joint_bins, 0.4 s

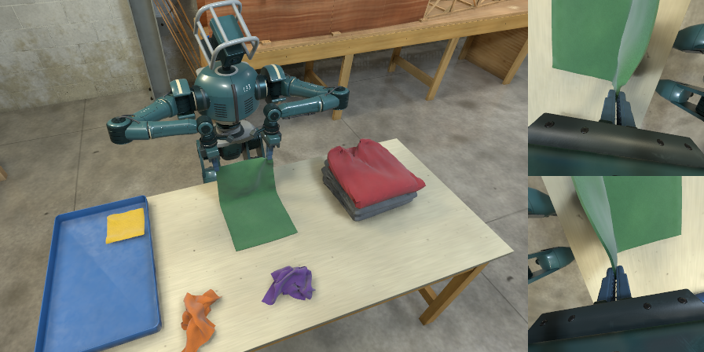R joints 103 52 -97 138 -89 81 -3, 320 -146 1019, 11 8 -99, 99 -2 11, 4. L joints 97 39 -91 133 -91 84 3, 326 91 1020, 11 -9 -99, -99 1 -12, 5. Torso joints 426. Base. Camera 1317 -288 1938, -67 24 -70, 34 94 0

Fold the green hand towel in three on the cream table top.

106 127 114 137 110 119 139 15 108 129 114 138 114 120 136 16 128 128 128 128
